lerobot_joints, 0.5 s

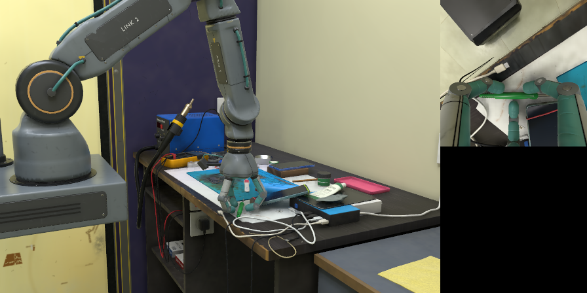R joints -1 47 119 -3 16 -29, 482 5 4, 0 0 -100, 90 43 0, 34, tips 0 -25 133, 21 13 133, -21 13 133. Torso joints 505. Camera 5 -913 360, 41 89 -19, 91 -42 0
{"j1.pos": -0.5, "j2.pos": 47.2, "j3.pos": 119.3, "j4.pos": -3.5, "j5.pos": 15.8, "j6.pos": -29.1, "grip.pos": 24, "thumb_x.pos": 0.0, "thumb_y.pos": -24.7, "thumb_z.pos": 132.7, "index_x.pos": 21.4, "index_y.pos": 12.8, "index_z.pos": 133.1, "middle_x.pos": -21.2, "middle_y.pos": 12.5, "middle_z.pos": 133.0, "t1.pos": 505.0}

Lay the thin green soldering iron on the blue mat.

{"j1.pos": -0.5, "j2.pos": 47.6, "j3.pos": 119.2, "j4.pos": -3.3, "j5.pos": 15.4, "j6.pos": -29.0, "grip.pos": 15, "thumb_x.pos": 0.0, "thumb_y.pos": -18.7, "thumb_z.pos": 132.7, "index_x.pos": 16.4, "index_y.pos": 9.8, "index_z.pos": 133.0, "middle_x.pos": -16.2, "middle_y.pos": 9.5, "middle_z.pos": 133.0, "t1.pos": 505.0}
